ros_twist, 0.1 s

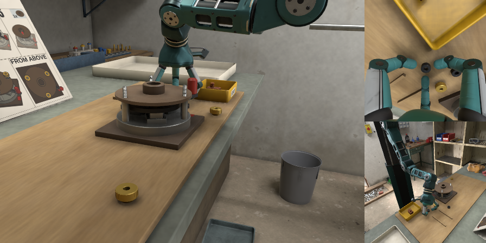R 528 60 15, -1 0 -100, -64 77 0, 39, tips 0 -28 137, 24 14 136, -24 14 137. Base. Camera 21 681 237, 58 -74 -34, -78 -62 2

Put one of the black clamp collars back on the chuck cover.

twist: {linear: {x: -0.003, y: 0.001, z: -0.004}, angular: {x: -0.01, y: -0.03, z: 0.00}}
gripper: {position: 0.032}
thumb: {thumb_x: 0.000, thumb_y: 0.020, thumb_z: -0.006}
index: {index_x: 0.000, index_y: 0.000, index_z: 0.000}
middle: {middle_x: 0.012, middle_y: -0.004, middle_z: -0.005}
cmd_vel: {linear: {x: 0.000, y: 0.000}, angular: {z: 0.00}}
